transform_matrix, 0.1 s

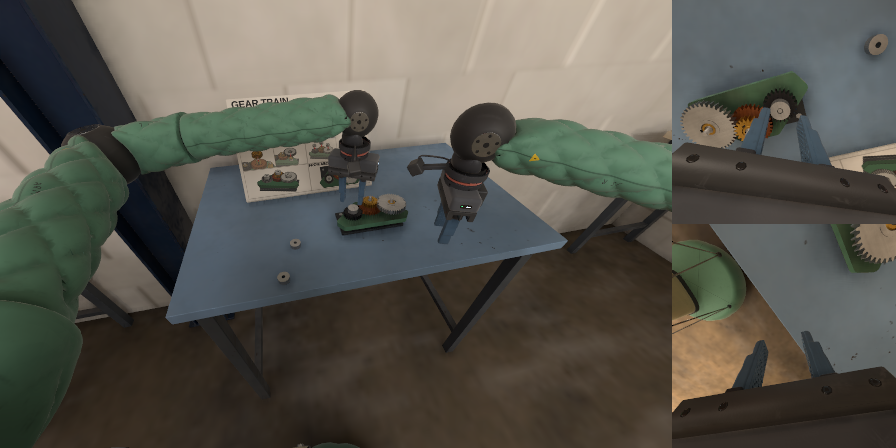R 534 -211 117, 0 0 -100, 99 -12 0, 44. L 662 -20 100, -1 1 -100, 25 97 0, 35. Camera 145 0 484, 73 3 -68, 4 -100 0
right matrix: 0.117 0.993 0.003 0.534 0.993 -0.117 0.003 -0.211 0.003 0.003 -1.000 0.117; gripper: 0.044
left matrix: -0.969 0.247 -0.006 0.662 0.247 0.969 0.005 -0.020 0.007 0.003 -1.000 0.100; gripper: 0.035

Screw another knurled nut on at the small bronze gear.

right matrix: -0.038 0.999 0.002 0.525 0.999 0.038 0.004 -0.167 0.004 0.002 -1.000 0.109
left matrix: -1.000 -0.010 -0.004 0.671 -0.010 1.000 0.005 0.006 0.004 0.005 -1.000 0.118; gripper: 0.044
